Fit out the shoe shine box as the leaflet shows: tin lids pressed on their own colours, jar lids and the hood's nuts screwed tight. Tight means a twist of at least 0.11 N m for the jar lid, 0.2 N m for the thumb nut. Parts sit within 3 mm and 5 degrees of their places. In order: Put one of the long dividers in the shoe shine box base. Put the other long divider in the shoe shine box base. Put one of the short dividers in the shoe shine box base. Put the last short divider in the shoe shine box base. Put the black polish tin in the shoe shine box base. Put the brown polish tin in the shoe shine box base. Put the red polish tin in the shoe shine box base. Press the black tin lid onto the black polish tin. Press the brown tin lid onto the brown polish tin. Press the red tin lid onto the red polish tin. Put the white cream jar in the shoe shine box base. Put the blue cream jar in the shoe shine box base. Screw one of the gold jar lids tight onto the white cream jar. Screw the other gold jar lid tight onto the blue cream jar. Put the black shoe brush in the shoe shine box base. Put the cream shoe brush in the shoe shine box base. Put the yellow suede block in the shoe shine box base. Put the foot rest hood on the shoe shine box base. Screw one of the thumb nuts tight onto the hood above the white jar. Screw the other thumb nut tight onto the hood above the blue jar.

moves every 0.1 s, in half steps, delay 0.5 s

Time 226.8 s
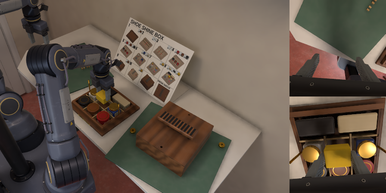C545 R464708460500600500573500432055e438609396 L384674508500600500590500457080e353601438

hold
R501498496
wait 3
R501506499
R501514499499498499500
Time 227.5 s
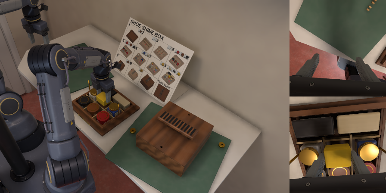C545 R464710460500600501573500432055e439610398 L384674508500600500590500457080e353601438

R500516497
R500514497500500500500
R501516496
R501520496
R500516497
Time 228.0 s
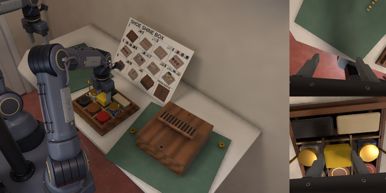C545 R464711460500600500573500432055e439610398 L384674508500600500590500457080e353601438

R501510499500500500514
R500504497500500500508
hold
hold
